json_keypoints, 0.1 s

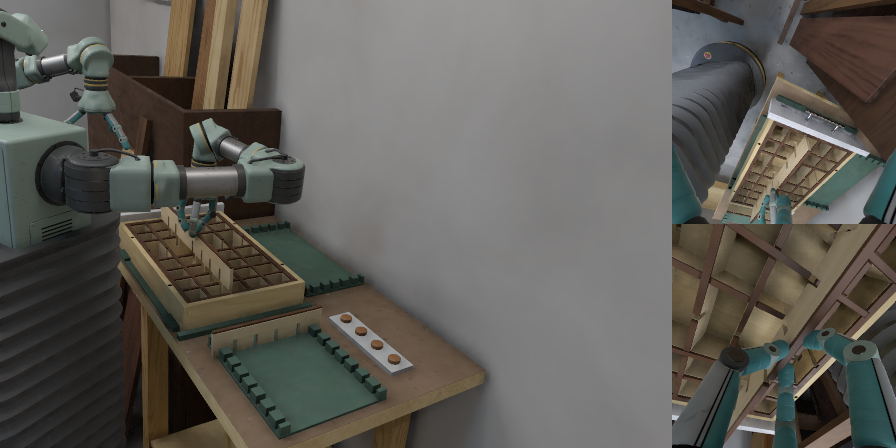R 391 -175 131, -9 5 -99, -87 48 10, 21, tips 0 -3 145, 22 15 147, -22 15 146. L 445 210 265, 0 -1 -100, 89 45 0, 142, tips 0 109 127, 95 -55 129, -95 -55 129. Base. Camera -691 -1046 715, 85 38 -37, 44 -89 11
{"right": {"points": [402.0, -181.0, 250.0, 409.3, -184.6, 128.5, 373.5, -164.7, 132.8], "thumb": [0.0, -2.9, 144.6], "index": [21.7, 15.2, 146.5], "middle": [-21.7, 15.1, 146.5]}, "left": {"points": [444.6, 210.5, 384.6, 517.1, 246.1, 264.5, 372.2, 173.5, 264.8], "thumb": [0.0, 109.2, 127.0], "index": [94.9, -54.9, 129.0], "middle": [-94.9, -54.8, 129.0]}, "base": [0.0, 0.0, 0.000]}

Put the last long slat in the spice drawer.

{"right": {"points": [401.5, -182.0, 249.1, 407.7, -185.0, 127.8, 374.3, -166.4, 131.7], "thumb": [0.0, 12.2, 135.2], "index": [19.5, 0.6, 142.9], "middle": [-19.8, 0.6, 142.8]}, "left": {"points": [444.6, 210.3, 384.7, 517.1, 246.0, 264.5, 372.2, 173.4, 264.8], "thumb": [0.0, 109.3, 126.9], "index": [95.7, -55.5, 128.0], "middle": [-95.7, -55.4, 128.0]}, "base": [-0.2, -0.2, 0.000]}
